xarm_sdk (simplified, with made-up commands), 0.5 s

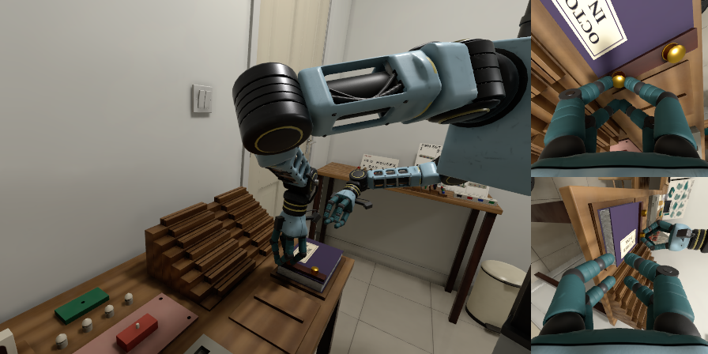R 406 32 90, -25 85 -47, -13 45 88, 12, tips 18 -14 131, 19 14 131, -19 14 131, -19 -14 131. L 334 289 63, 0 8 -100, -100 8 0, 11, tips 18 13 129, 19 -15 131, -19 -4 130, -19 5 130. Base. Camera -101 684 454, 78 -56 -28, -56 -83 8
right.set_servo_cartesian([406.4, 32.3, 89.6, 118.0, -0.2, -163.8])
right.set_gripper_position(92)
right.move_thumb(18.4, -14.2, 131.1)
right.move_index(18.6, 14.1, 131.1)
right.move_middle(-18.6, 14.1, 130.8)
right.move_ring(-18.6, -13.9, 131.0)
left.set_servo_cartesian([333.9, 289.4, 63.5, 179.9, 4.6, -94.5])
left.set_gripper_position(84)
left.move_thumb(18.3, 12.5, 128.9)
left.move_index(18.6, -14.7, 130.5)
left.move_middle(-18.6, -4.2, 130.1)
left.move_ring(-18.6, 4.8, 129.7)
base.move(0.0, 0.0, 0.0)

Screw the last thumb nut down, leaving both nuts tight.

right.set_servo_cartesian([406.4, 32.5, 89.6, 118.0, -0.2, -163.8])
right.set_gripper_position(94)
right.move_thumb(18.4, -14.1, 131.2)
right.move_index(18.6, 14.4, 131.2)
right.move_middle(-18.6, 14.5, 130.9)
right.move_ring(-18.6, -14.3, 131.1)
left.set_servo_cartesian([335.2, 289.3, 63.7, 180.0, 4.7, -97.2])
left.set_gripper_position(0)
left.move_thumb(18.1, -15.3, 111.4)
left.move_index(18.6, 28.5, 96.8)
left.move_middle(-18.6, 34.7, 92.9)
left.move_ring(-18.6, -34.1, 93.5)
